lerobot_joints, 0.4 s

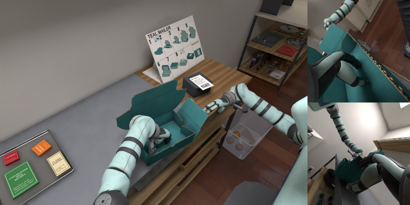R joints 11 43 8 98 148 -88 -48, 428 -258 929, 19 71 -68, 17 66 73, 58, tips 13 4 104, 17 75 105, 3 75 105. L joints 76 30 -68 79 113 -67 -31, 500 -37 867, 11 1 -99, 22 98 4, 35, tips 13 -15 104, 18 -62 106, 4 -63 105. Torso joints 234. Base. Camera 170 332 1575, 52 -51 -68, -70 -72 0
{"right_j1.pos": 11.2, "right_j2.pos": 42.8, "right_j3.pos": 7.5, "right_j4.pos": 98.1, "right_j5.pos": 148.5, "right_j6.pos": -88.1, "right_j7.pos": -48.0, "right_grip.pos": 72, "right_thumb_x.pos": 13.1, "right_thumb_y.pos": 3.7, "right_thumb_z.pos": 104.4, "right_index_x.pos": 17.5, "right_index_y.pos": 74.8, "right_index_z.pos": 105.2, "right_middle_x.pos": 3.5, "right_middle_y.pos": 74.7, "right_middle_z.pos": 105.4, "left_j1.pos": 75.9, "left_j2.pos": 30.0, "left_j3.pos": -67.8, "left_j4.pos": 79.0, "left_j5.pos": 113.1, "left_j6.pos": -67.2, "left_j7.pos": -30.8, "left_grip.pos": 44, "left_thumb_x.pos": 12.8, "left_thumb_y.pos": -14.7, "left_thumb_z.pos": 104.0, "left_index_x.pos": 17.6, "left_index_y.pos": -62.1, "left_index_z.pos": 105.6, "left_middle_x.pos": 3.9, "left_middle_y.pos": -62.9, "left_middle_z.pos": 105.1, "t1.pos": 234.3, "forward.pos": 0.0, "left.pos": 0.0, "turn_left.pos": 0.0}

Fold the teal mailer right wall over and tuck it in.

{"right_j1.pos": 14.5, "right_j2.pos": 40.7, "right_j3.pos": 3.6, "right_j4.pos": 104.1, "right_j5.pos": 139.5, "right_j6.pos": -80.5, "right_j7.pos": -43.7, "right_grip.pos": 72, "right_thumb_x.pos": 13.1, "right_thumb_y.pos": 3.9, "right_thumb_z.pos": 104.4, "right_index_x.pos": 17.4, "right_index_y.pos": 74.1, "right_index_z.pos": 104.9, "right_middle_x.pos": 3.5, "right_middle_y.pos": 74.6, "right_middle_z.pos": 105.9, "left_j1.pos": 75.8, "left_j2.pos": 29.7, "left_j3.pos": -68.3, "left_j4.pos": 78.6, "left_j5.pos": 112.6, "left_j6.pos": -67.3, "left_j7.pos": -30.8, "left_grip.pos": 47, "left_thumb_x.pos": 12.3, "left_thumb_y.pos": -14.3, "left_thumb_z.pos": 104.1, "left_index_x.pos": 18.6, "left_index_y.pos": -68.1, "left_index_z.pos": 106.5, "left_middle_x.pos": 3.9, "left_middle_y.pos": -62.6, "left_middle_z.pos": 104.7, "t1.pos": 234.0, "forward.pos": 0.0, "left.pos": 0.0, "turn_left.pos": 0.0}
